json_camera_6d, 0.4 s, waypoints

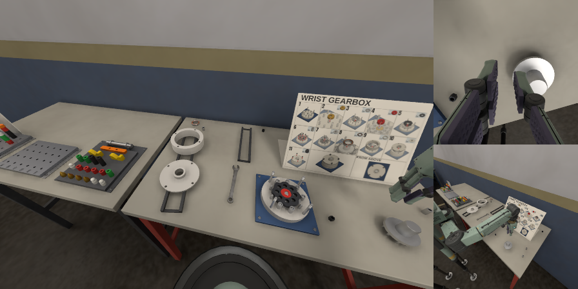R 512 138 398, -2 74 67, 82 39 -41, 18. Base. Head 12 42. Camera 488, 0 -74 -67
{"arm": {"position": [0.512, 0.138, 0.398], "rotation": [0.565, -0.542, 0.621, 0.825, 0.391, -0.409], "gripper": 0.018}, "base": [0.000, 0.000, 0.000], "head": [0.210, 0.735]}

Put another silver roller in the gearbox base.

{"arm": {"position": [0.675, 0.176, 0.437], "rotation": [0.566, -0.553, 0.611, 0.825, 0.379, -0.420], "gripper": 0.018}, "base": [0.000, 0.000, 0.000], "head": [0.212, 0.735]}
